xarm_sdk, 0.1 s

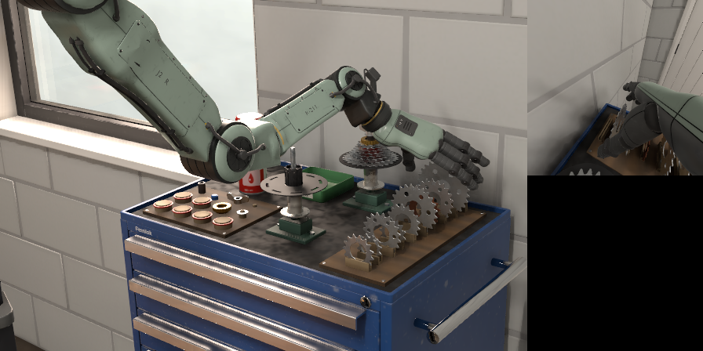R 822 190 95, 46 28 -84, 52 -85 0, 115, tips 22 13 152, 34 167 122, 5 161 140, -20 160 130. Base. Camera -190 -1109 656, 42 85 -33, 89 -46 -5
arm.set_servo_cartesian([821.8, 189.7, 95.1, -179.9, -32.6, 31.3])
arm.set_gripper_position(850)
arm.move_thumb(21.5, 13.1, 152.3)
arm.move_index(33.6, 167.2, 121.6)
arm.move_middle(5.4, 160.7, 140.2)
arm.move_ring(-20.4, 159.5, 129.7)
base.move(0.0, 0.0, 0.0)

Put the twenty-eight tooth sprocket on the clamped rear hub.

arm.set_servo_cartesian([821.9, 189.7, 94.0, -179.9, -32.6, 31.3])
arm.move_thumb(22.5, 11.1, 152.3)
arm.move_index(33.6, 167.3, 121.4)
arm.move_middle(5.4, 160.2, 140.3)
arm.move_ring(-20.2, 159.1, 129.7)
